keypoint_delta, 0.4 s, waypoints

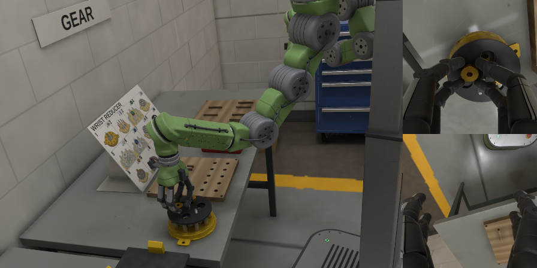R 372 616 1806, 0 100 0, -56 0 -83, 126, tips 18 -74 147, 18 74 147, -18 74 147, -18 -74 147. L -165 693 953, -1 100 -1, 64 1 77, 14, tips 18 15 147, 18 -15 146, -18 -15 146, -18 15 146. Base. Camera 761, -6 44 90, 99 14 0

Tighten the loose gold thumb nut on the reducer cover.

R500500500500500500500500500 L500500500493500492507501509t500495500i500505500m500504500r500495500 B500500500
